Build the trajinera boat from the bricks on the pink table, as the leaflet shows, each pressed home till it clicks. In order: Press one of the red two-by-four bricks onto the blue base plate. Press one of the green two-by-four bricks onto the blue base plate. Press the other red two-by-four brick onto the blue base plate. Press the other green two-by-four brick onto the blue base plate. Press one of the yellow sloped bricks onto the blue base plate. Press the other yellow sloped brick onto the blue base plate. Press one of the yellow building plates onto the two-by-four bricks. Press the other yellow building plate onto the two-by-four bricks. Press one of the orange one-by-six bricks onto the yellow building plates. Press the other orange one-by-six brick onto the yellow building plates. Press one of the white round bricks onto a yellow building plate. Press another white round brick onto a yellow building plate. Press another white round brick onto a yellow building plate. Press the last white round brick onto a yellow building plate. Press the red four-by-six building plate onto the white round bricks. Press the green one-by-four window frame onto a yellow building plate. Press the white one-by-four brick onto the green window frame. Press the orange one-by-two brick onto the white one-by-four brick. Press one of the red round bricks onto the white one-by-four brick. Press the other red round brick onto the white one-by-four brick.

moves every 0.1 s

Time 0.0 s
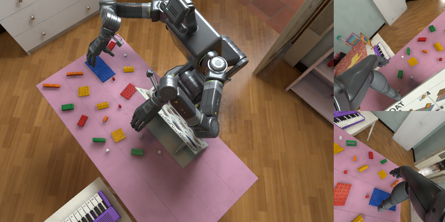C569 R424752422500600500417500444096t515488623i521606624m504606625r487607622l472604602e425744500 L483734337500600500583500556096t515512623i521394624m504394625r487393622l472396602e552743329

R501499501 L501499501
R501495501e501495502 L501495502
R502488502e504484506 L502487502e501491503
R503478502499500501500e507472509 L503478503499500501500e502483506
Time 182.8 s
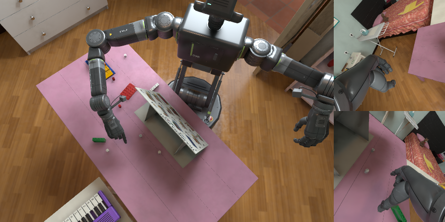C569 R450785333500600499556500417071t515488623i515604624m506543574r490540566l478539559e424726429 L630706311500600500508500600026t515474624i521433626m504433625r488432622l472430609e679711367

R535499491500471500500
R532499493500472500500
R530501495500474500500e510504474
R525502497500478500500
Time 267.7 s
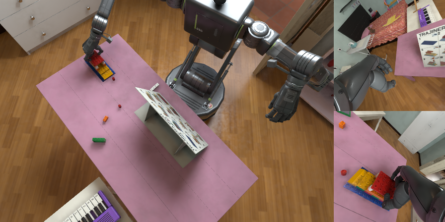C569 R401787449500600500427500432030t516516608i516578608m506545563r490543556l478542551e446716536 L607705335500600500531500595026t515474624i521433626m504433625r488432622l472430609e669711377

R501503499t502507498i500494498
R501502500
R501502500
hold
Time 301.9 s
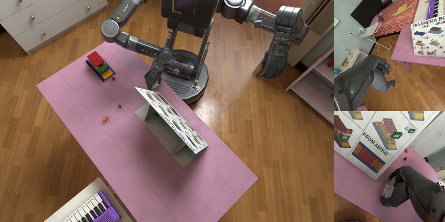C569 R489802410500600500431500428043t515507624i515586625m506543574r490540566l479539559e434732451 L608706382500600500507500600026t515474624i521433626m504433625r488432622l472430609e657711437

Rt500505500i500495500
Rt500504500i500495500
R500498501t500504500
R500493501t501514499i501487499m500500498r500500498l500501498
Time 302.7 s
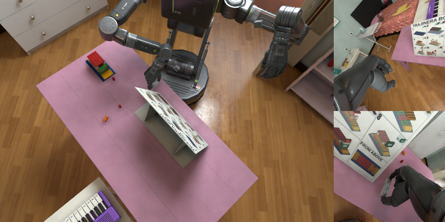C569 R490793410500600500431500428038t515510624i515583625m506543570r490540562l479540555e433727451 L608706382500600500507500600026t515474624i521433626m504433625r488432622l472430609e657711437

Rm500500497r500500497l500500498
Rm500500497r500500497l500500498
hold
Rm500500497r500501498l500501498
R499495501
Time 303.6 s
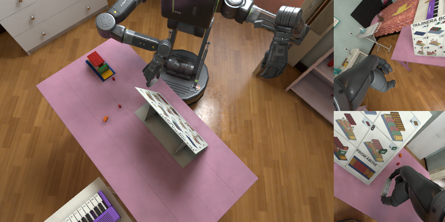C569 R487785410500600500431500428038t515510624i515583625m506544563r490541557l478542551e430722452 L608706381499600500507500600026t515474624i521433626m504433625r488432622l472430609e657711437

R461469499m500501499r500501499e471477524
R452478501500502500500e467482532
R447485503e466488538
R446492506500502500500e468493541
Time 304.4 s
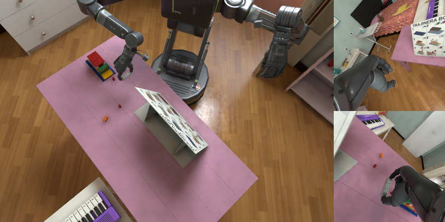C569 R448774414500600500428500431038t515511624i515583625m506545562r490542556l478542551e407713482 L608706382499600500507500600026t515474624i521433626m504433625r488432622l472430609e657711438

R449499522500502501500e482501551
R451499525500502501500e485500553
R452500528500502500500
R455500529500502500500
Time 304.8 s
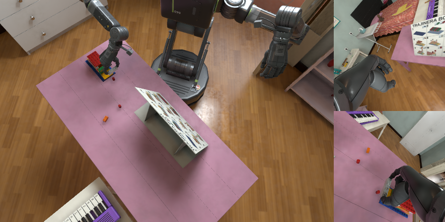C569 R429774423500600500426500433038t515511624i515583625m506545562r490542556l478542551e400713504 L608706382500600500507500600026t515474624i521433626m504433625r488432622l472430609e657711438

R459500530500502500500
R467504527
R476509521500501500500
R486512513
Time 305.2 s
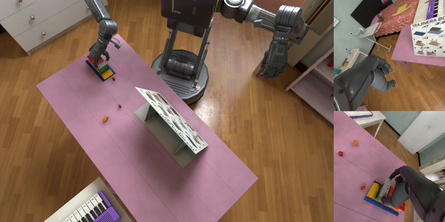C569 R415776434500600500425500434038t515511624i515583625m506545562r490542556l478542551e399715521 L608706382500600500507500600026t515474624i521433626m504433625r488432622l472430609e657711438

R494512506t503528495r500501499
R498509502
R500505500
hold
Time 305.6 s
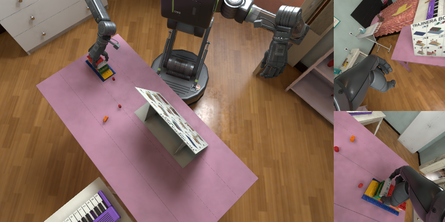C569 R413780435500600500424500435038t516511624i515583625m506545562r490543556l478542551e400715523 L608706382500600500507500600026t515474624i521433626m504433625r488432622l472430609e657711438

R500500500
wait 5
R501499499
hold
hold
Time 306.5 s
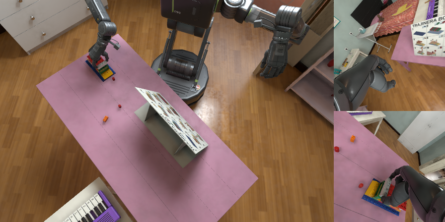C569 R414780435500600500424500435038t516511624i515583625m506545562r490543556l478542551e400715522 L608706382500600500507500600026t515474624i521433626m504433625r488432622l472430609e657711438

hold
R499505501
R499509501500499500500
R499509501
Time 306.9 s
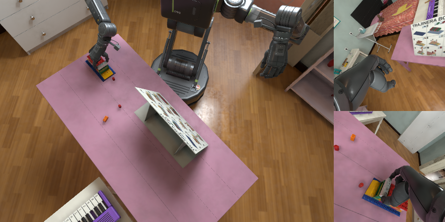C569 R413783435500600500425500434038t516511624i515583625m506545562r490543556l478542551e400716522 L608706382500600500507500600026t515474624i521433626m504433625r488432622l472430609e657711438

R499505500
R500502500
R500501501
R500501501
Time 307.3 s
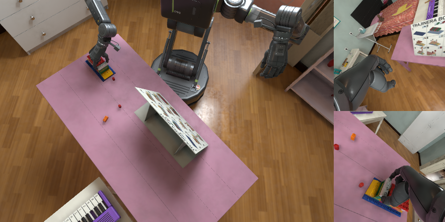C569 R413783435500600500425500434038t516511624i515583625m506545562r490543556l478542551e400716522 L608706382500600500507500600026t515474624i521433626m504433625r488432622l472430609e657711438

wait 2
R500501501
R501501502
hold
R500501502
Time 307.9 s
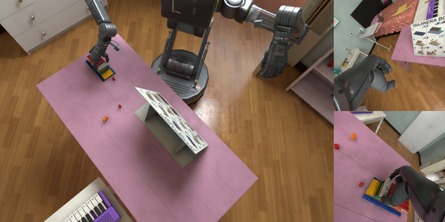C569 R413784436500600500425500434038t516511624i515583625m506545562r490543556l478542551e400716522 L608706382500600500507500600026t515474624i521433626m504433625r488432622l472430609e657711438

R500502501
R500504500
R499506500
R499508501
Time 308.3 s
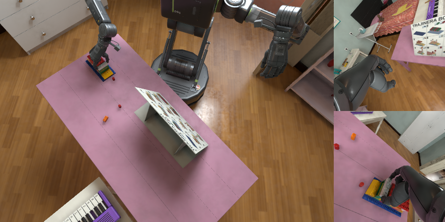C569 R413784435500600500425500434038t515511624i515583625m506545562r490543556l478542551e400716522 L608706382500600500507500600026t515474624i521433626m504433625r488432622l472430609e657711438

R499509501
R499508501
R499508501501500498500
R499507501502500497500
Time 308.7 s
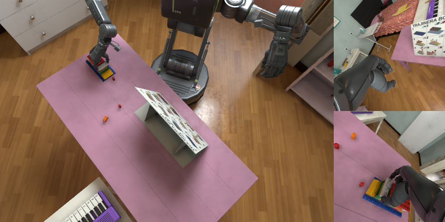C569 R413785435500600500425500434038t515511624i515583625m506545562r490543556l478542551e400717522 L608706382499600500507500600026t515474624i521433626m504433625r488432622l472430609e657711438

hold
Rt501527496
R499504501500500501500
R500502501499500502500
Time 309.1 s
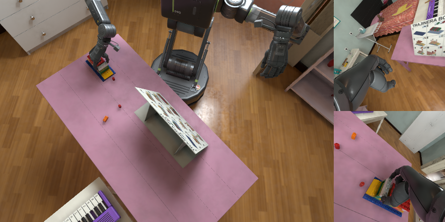C569 R413785435501600500425501434038t515510624i515583625m506545562r490543556l478542551e400717522 L608706382499600500507500600026t515474624i521433626m504433625r488432622l472430609e657711438

R500502501
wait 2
R500501501t501521497i502479497
R500500501t500507500i500493500
Rt500499500i500501500
Rt500498500
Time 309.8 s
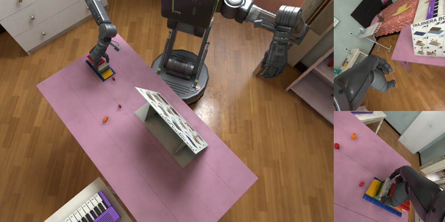C569 R413785436500600500425500434040t515509624i515584625m506545562r490543556l478542551e400717523 L608706382500600500507500600026t515474624i521433626m504433625r488432622l472430609e657711438

Rt500498500i500501500
Rt500498500i500501500
Rt500495500i500505500m500499502r500499501l500499501
Rt500490500i500511500m500499505r500499502l500500503
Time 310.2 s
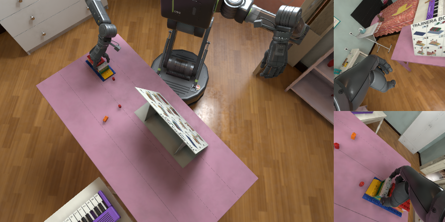C569 R413785436500600500425500434047t515505624i515589625m506545564r490542556l478541552e400717523 L608706382500600500507500600026t515474624i521433626m504433625r488432622l472430609e657711437

Rt500492500i500508500m500499506r500498506l500499504
Rm500500506r500499504
R499497500t500499500m500500506l501498505
R499490500m500500505r500498503l501498503
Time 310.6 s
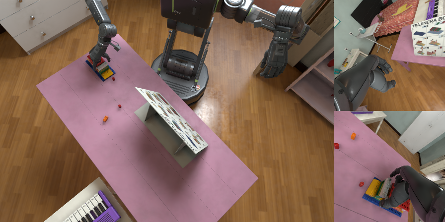C569 R413784436500600500425500434056t515499624i515595625m506544572r490541561l478540557e400717523 L608706382500600500507500600026t515474624i521433626m504433625r488432622l472430609e657711437

R499483495500499500500r500498503l501499503
R497482478500497500500r500499503e499493483
R495485461501494500500m500500501l500500501
R495491449501492500500r500501501l500500501
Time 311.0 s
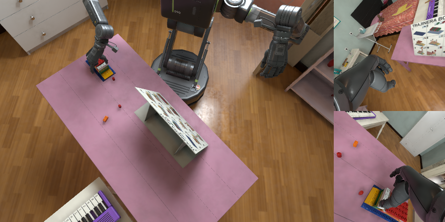C569 R412778425500600500429500430056t515499624i515595625m506544574r490539564l479539559e399714517 L608705382500600500507500600026t515474624i521433626m504433625r488432622l472430609e657711438

R497497444500492500500r500501501
R499500443499492500500r500501501
R501499443499492500500r500500501e509498450
R504499443499492500500e512497450
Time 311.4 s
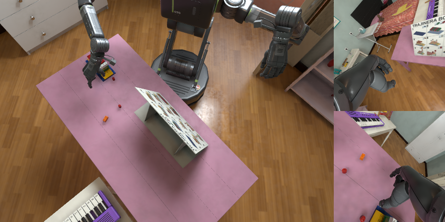C569 R412778403501600501437501422056t515499624i515595625m506544574r490540566l479539560e401714498 L608706382500600500507500600026t515474624i521433626m504433625r488432622l472430609e657711437

R506499443499491501500
R508500443499491501500
R510501444499492500500
R512503445499492500500
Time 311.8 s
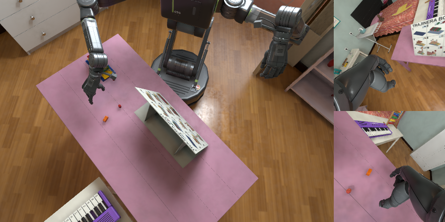C569 R415778380501600501447501415056t515499624i515595625m506544574r490540566l479539560e408714479 L608706382500600500507500600026t515474624i521433626m504433625r488432622l472430609e657711437

R514507447500493500500e530507452
R515512450500493501500e533509455
R514518457499494501500e533514460
R510524472499496501500e525517474
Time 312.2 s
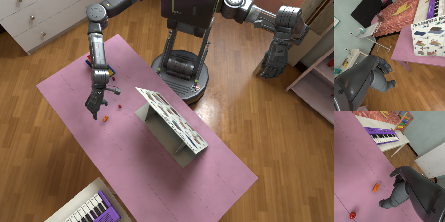C569 R421784361500600501455501411056t515499624i515595625m506544574r490540566l479539560e421718461 L608706381500600500507500600026t515474624i521433626m504433625r488432622l472430609e657711438

R505525485499498500500e517516484
R501521495499499500500
R499514500
R499507501
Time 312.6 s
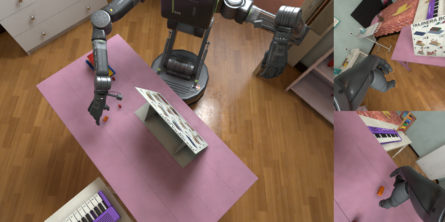C569 R422791358500600500456500410056t515499624i515595625m506544574r490540566l479539560e425723457 L608706382500600500507500600026t515474624i521433626m504433625r488432622l472430609e657711437

hold
R500500501
hold
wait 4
R499499502
